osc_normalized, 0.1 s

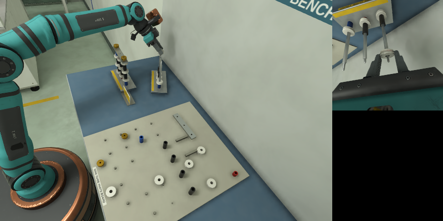R 891 4 185, 49 -38 -78, 61 79 0, 35. Base. Camera 304 -654 701, 48 45 -75, 76 -64 10

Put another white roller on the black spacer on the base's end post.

[0.002, 0.001, -0.039, 0.000, 0.000, 0.000, 0.99, 0.000, 0.000, 0.000]
